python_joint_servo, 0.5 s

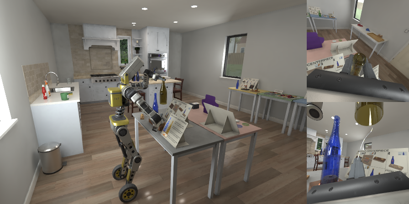R joints 39 40 -100 88 -112 -69 -40, 424 -75 168, 66 61 44, 55 -79 27, 0. L joints 87 9 -51 114 43 -86 -131, 442 -96 560, 72 -60 -34, -64 -77 0, 28. Torso joints 446. Base. Camera -366 -1578 777, 40 88 -26, 91 -42 0
right.servo_j([0.673, 0.699, -1.746, 1.535, -1.957, -1.207, -0.692])
right.gripper.move(0.000)
left.servo_j([1.519, 0.153, -0.888, 1.985, 0.751, -1.497, -2.286])
left.gripper.move(0.028)
torso.move(0.446)
base.move(0.000, 0.000, 0.000)

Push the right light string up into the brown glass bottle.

right.servo_j([0.712, 0.755, -1.740, 1.644, -1.932, -1.158, -0.599])
left.servo_j([1.419, 0.183, -0.937, 2.061, 0.669, -1.471, -2.266])
left.gripper.move(0.001)
torso.move(0.450)
